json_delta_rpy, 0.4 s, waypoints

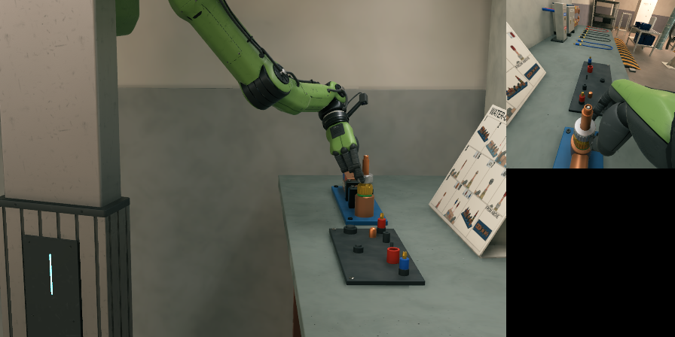R 329 -551 111, 6 -42 -90, -99 -14 0, 8, tips 1 32 121, 15 68 125, 7 43 67, -10 41 59. Base. Camera -1622 -938 560, 92 31 -22, 32 -95 1

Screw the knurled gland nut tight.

{"arm": {"position": {"x": -0.2, "y": -8.9, "z": -0.2}, "rotation": {"roll": 0.8, "pitch": -0.3, "yaw": 36.7}, "grip": 0.27, "thumb": {"thumb_x": 13.3, "thumb_y": -15.1, "thumb_z": 3.1}, "index": {"index_x": 1.1, "index_y": 7.0, "index_z": 0.1}, "middle": {"middle_x": 0.0, "middle_y": 0.1, "middle_z": 5.0}, "ring": {"ring_x": 0.0, "ring_y": 0.0, "ring_z": 4.7}}, "base": {"forward": -0.1, "left": 0.0, "turn_left": 0.0}}
